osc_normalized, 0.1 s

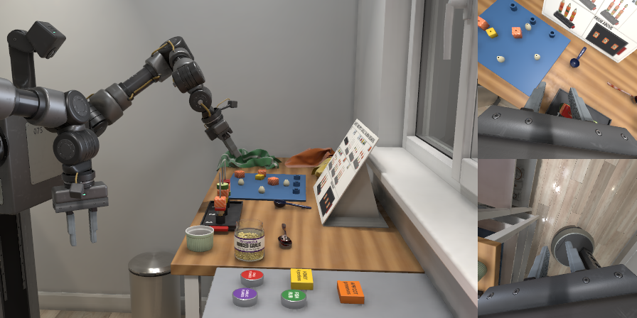R 400 -268 103, 0 0 -100, -71 -71 0, 32. L 542 374 183, 44 29 -85, 55 -83 0, 45. Base. Camera 1056 -1172 511, -30 93 -21, 95 31 0

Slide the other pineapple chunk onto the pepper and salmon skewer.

[0.000, 0.000, 0.000, 0.000, 0.000, 0.000, 0.41, -0.002, 0.148, -0.042, -0.005, 0.002, 0.098, 0.20, 0.000, 0.000, 0.000]
